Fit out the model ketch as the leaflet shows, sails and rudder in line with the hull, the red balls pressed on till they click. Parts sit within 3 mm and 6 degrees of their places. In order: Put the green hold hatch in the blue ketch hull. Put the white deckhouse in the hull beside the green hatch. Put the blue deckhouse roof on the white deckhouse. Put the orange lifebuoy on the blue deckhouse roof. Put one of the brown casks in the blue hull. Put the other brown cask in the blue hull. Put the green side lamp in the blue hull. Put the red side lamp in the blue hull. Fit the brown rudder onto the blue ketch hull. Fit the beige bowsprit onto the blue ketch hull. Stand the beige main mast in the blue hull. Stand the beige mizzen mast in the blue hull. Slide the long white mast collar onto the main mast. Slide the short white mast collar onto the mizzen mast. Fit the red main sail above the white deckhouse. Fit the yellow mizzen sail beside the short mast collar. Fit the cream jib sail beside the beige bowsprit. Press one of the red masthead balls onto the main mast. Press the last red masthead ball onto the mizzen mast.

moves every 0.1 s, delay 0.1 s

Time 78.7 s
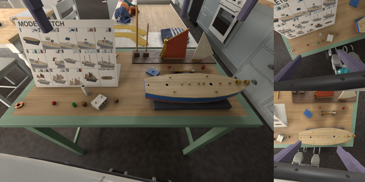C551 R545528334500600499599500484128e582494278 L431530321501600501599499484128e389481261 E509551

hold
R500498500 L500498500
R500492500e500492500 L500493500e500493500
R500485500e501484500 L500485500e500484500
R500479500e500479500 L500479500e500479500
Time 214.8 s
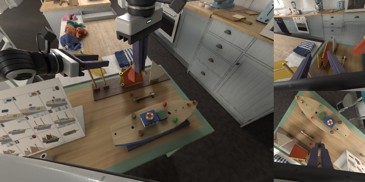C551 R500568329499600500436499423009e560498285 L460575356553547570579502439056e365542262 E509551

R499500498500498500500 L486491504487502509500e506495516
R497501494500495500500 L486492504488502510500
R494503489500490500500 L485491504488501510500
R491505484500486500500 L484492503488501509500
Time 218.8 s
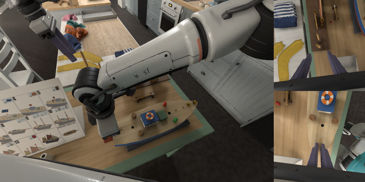C551 R476613290501600500537500407009e543513290 L425578365526596509537499407056e383537292 E509551

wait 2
R500501499
R499502499
R499503499
R500502500
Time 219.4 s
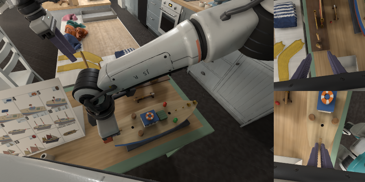C551 R476613290501600500537500407009e543514291 L425578365526596509537499407056e383537292 E509551

R500502500
R500503500
R500504500
R499505501
hold
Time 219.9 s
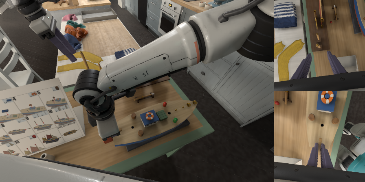C551 R476615290502600500537500407009e542514291 L425578365526596510537499407056e383537292 E509551

R499501500
hold
hold
R499501501
R499502501
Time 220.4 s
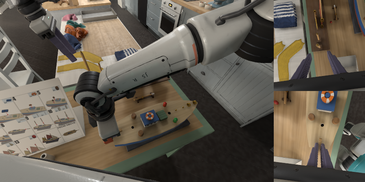C551 R476615290502600500537499407009e542515291 L425578365526596509537499407056e383537292 E509551

R499504500
R499504500
R499504500
R499504500
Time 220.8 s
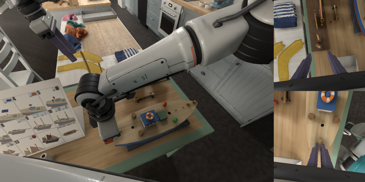C551 R476616290502600500537500407009e542515291 L425578365526596510537499407056e383537292 E509551

R499504500
R499504500
hold
hold
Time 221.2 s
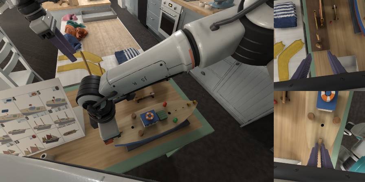C551 R476618290502600500537500407009e541516291 L425578365526596510537499407056e383537292 E509551

R499501500500500501527
hold
R499501500500500500500
hold
hold
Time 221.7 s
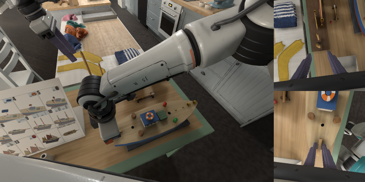C551 R476618290501600500537500407036e541516291 L425578365526596509537499407056e383537292 E509551

hold
hold
hold
R500491500
R501480500
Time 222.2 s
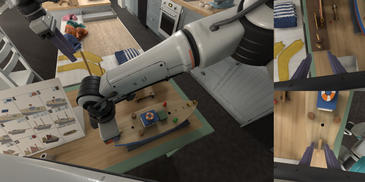C551 R476616290501600500537500407036e542515291 L425578365526596509537499407056e383537292 E509551

R501469501
R503465505
R510475516
R516489527
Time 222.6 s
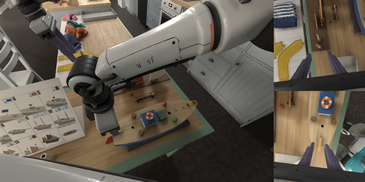C551 R478604293501600501537500407036e547509290 L425578365526596510537499407056e383537292 E509551

R520497534
R521500537499501501496
R522499538e518504502
R523499539
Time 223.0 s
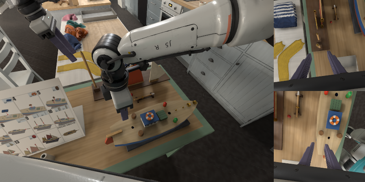C551 R487603308500600499537499407036e556512291 L425578365526596510537499407056e383537292 E509551

R523499540501500500506
R523499539
R523499539
R522500538500501500500
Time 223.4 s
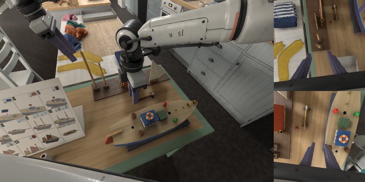C551 R497602326500600499537500407032e561515292 L425578365526596510537499407056e383537292 E509551

R521502536
R519507534
R516516532
R514526529
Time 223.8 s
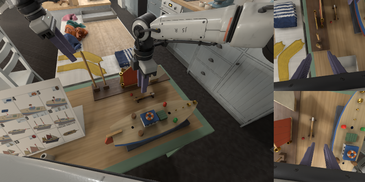C551 R505606341500600499536499407032e561522294 L425578365526596510537499407056e383537292 E509551

R514530528
R514531527
R512534523
R510536518
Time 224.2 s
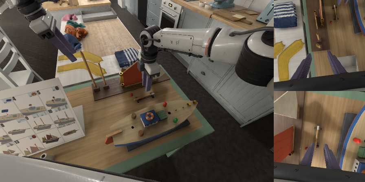C551 R511619352500600499536499407032e556534295 L425578365526596510537499407056e383537292 E509551

R505533511
R501529504
R499522500
R499515499
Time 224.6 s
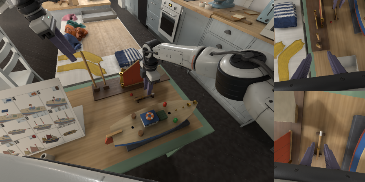C551 R513632355500600499536499407032e552543295 L425578365526596510537499407056e383537292 E509551

R500509500
R500505500
R500502500500500501500
hold
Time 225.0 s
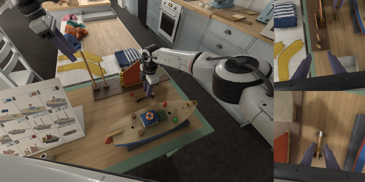C551 R513635355500600499536500407032e552545295 L425578365526596509537499407056e383537292 E509551

hold
hold
hold
R500505500
R500509499
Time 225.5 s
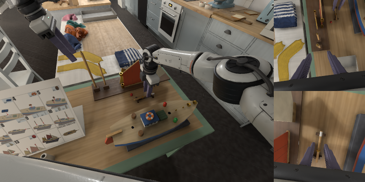C551 R513636355499600499536500407032e552545295 L425578365526596509537499407056e383537292 E509551

R500511499
R500510500
R500510500
R500509500
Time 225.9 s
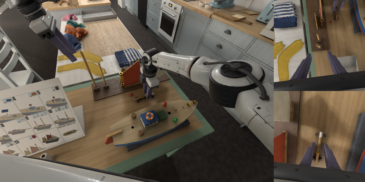C551 R513640354499600499536500407032e550549294 L425578365526596509537499407056e383537292 E509551

R500506500
hold
hold
hold
R500500500500500500494
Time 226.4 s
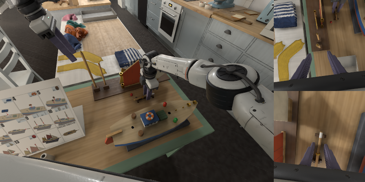C551 R513642354499600499536500407032e550550294 L425578365526596509537499407056e383537292 E509551

hold
hold
hold
R500500500500500500494
hold
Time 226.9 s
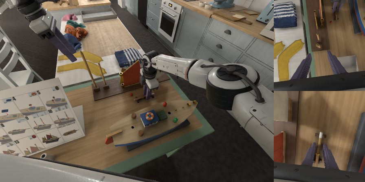C551 R513642354499600499536500407020e550550294 L425578365526596509537499407056e383537292 E509551

R500500500500500500494
hold
R500500500500500500495
hold
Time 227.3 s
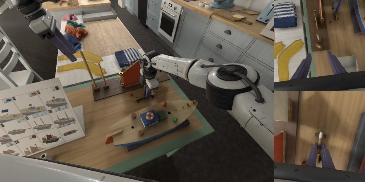C551 R512642355499600500536500407010e550550294 L425578365526596509537499407056e383537292 E509551

R500500499500500500497
hold
hold
hold
R500492499
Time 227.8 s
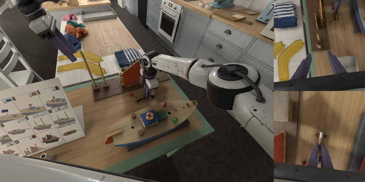C551 R512642354499600500536500407009e550549294 L425578365526596509537499407056e383537292 E509551

R501482499
R506473500
R513470500
R523473502
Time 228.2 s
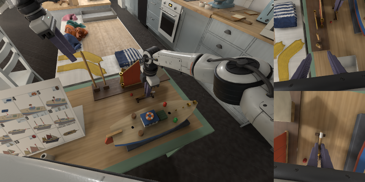C551 R514633354499600500536500407009e556542295 L425578365526596510537499407056e383537292 E509551

R532478503e527480500
R536480503500499500500
R536480503
R536480503
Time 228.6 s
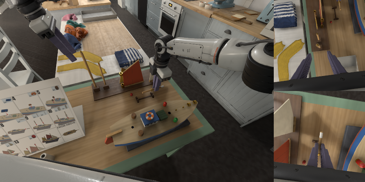C551 R528623356499600500537501407009e569533294 L425578365526596509537499407056e383536292 E509551

R536480502
R536482500
R536485497499499500500
R537490493
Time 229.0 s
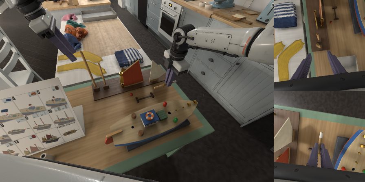C551 R544615356499600500537501407009e581529291 L425578365526596510537499407056e383537292 E509551

R539495489
R540497488
R539497489
R539497489
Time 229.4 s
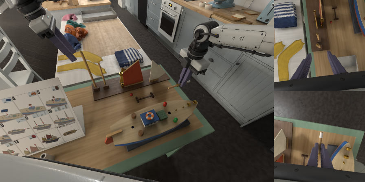C551 R561612352499600500538501407009e594526285 L425578365526596509537499407056e383537292 E509551

R540497488e526493483
R540496488500500500500
R539496488
R535500484
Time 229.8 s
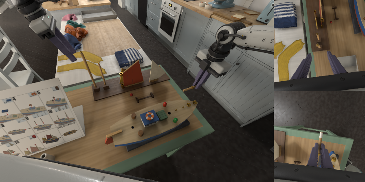C551 R578611347499600500538501407009e606525277 L425578365526596510537499407056e383537292 E509551

R528503481
R518508480
R509511481
R503512487
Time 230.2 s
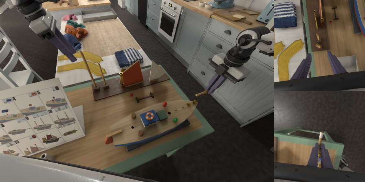C551 R589613339499600500538501407009e614525270 L425578365526596509537499407056e383537292 E509551

R500511494
R500508497
R501504499
hold
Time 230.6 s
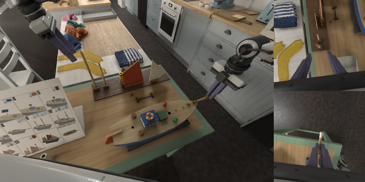C551 R589617336499600500538500407009e615527269 L425578365526596509537499407056e383537292 E509551

R500501500
hold
hold
R498499499
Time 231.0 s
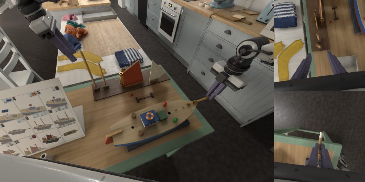C551 R589618336499600500538500407009e615527269 L425578365526596509537499407056e383537292 E509551

R497499499
R497500499
R497500499
R497500499
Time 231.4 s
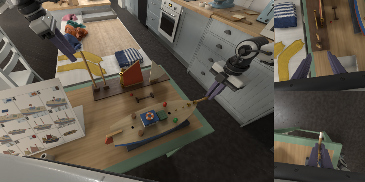C551 R588618336499600500538500407009e615527269 L425578365526596509537499407056e383537292 E509551

R497500499
R497500499
R497500499
R497500499
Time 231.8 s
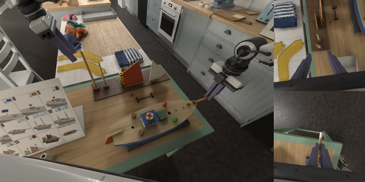C551 R587618335499600500538500407009e615526269 L425578365526596509537499407056e383537292 E509551

R497500498
R497500498
R498500499
hold
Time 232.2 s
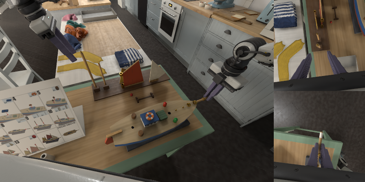C551 R586618334499600500538500407009e615526269 L425578365526596509537499407056e383537292 E509551

hold
hold
R498500499
R496500498
R495500498
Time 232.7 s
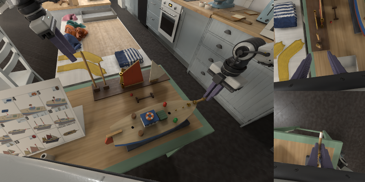C551 R585618334499600500538500407009e614526269 L425578365526596509537499407056e383537292 E509551

R494500498
R494500498
R493500498
R494500497
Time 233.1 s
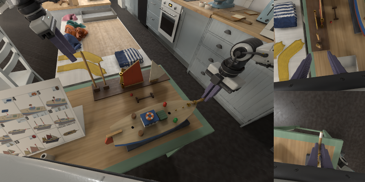C551 R582618333499600500538500407009e614526269 L425578365526596509537499407056e383537292 E509551

R495500498e498496501
R496500498
R496500498
R497500499
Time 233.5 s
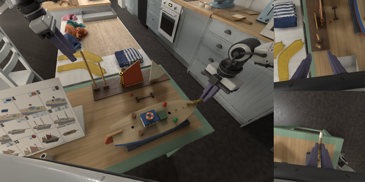C551 R580617332499600500538500407009e614524269 L425578365526596509537499407056e383537292 E509551

R497500499
R497500499
R497499499
R497499499
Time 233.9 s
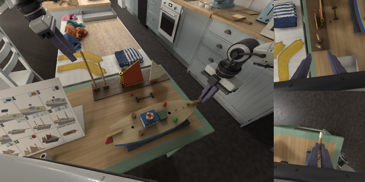C551 R579617332499600500538500407009e614524269 L425578365526596510537499407056e383537292 E509551

R497500499
R498500499
R499500500
hold
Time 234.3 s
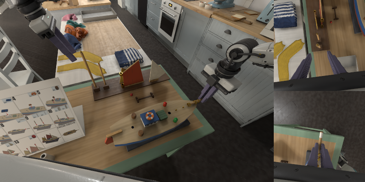C551 R578617331499600500538500407009e613524270 L425578365526596509537499407056e383537292 E509551

hold
R498500499
R497500498
R497500498
R497500499
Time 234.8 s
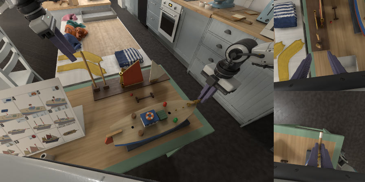C551 R577617331499600500538500407009e613524270 L425578365526596509537499407056e383537292 E509551

R497500499
R497500499
R498500499
R498501499
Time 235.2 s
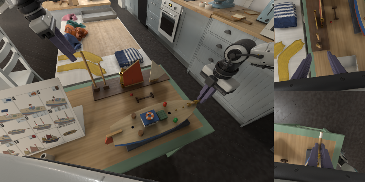C551 R576617330499600500538500407009e613524270 L425578365526596509537499407056e383537292 E509551

hold
R499501500
R499500500
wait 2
R499500500500500500527
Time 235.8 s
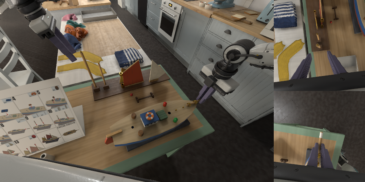C551 R575617330499600500538500407009e613524270 L425578365526596509537499407056e383537292 E509551

hold
hold
hold
hold
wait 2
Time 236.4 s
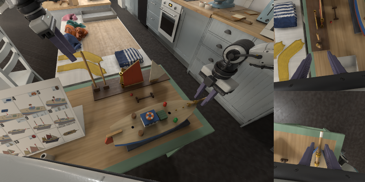C551 R575617330499600500538500407036e613524270 L425578365526596509537499407056e383537292 E509551

hold
R500491499
R501481500
R502472503
R506468506
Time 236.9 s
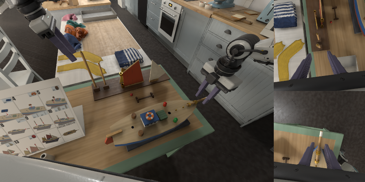C551 R575610331499600500538501407036e613521269 L425578365526596510537499407056e383537292 E509551

R514469511
R521473516
R524475518
R524475518
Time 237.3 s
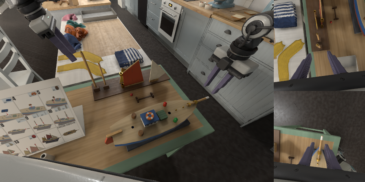C551 R583597337499600500538500407036e613518268 L425578365526596510537499407056e383537292 E509551

R522478516e494492504
R518482513
R513487510
R509492507
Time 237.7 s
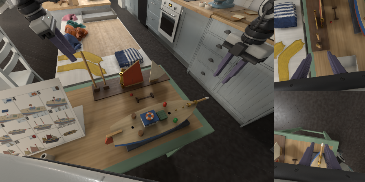C551 R591590343498600500538500407036e611516270 L425578365526596510537499407056e383537292 E509551

R505495504
R503497502
hold
hold
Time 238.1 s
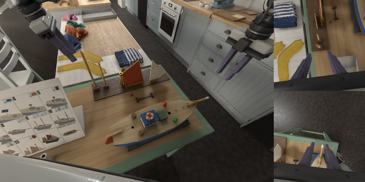C551 R593588344499600500538500407036e610516271 L425578365526596509537499407056e383537292 E509551

hold
L503503501500500500496
L507507503
L510512504
L511515505500500500496
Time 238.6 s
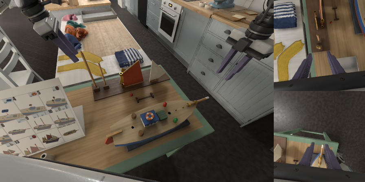C551 R593588344499600500538500407036e610516271 L428581366526596509537499407052e384538293 E509551

L512517505
L513517505500500500496
L512515504
L510511503501500500496
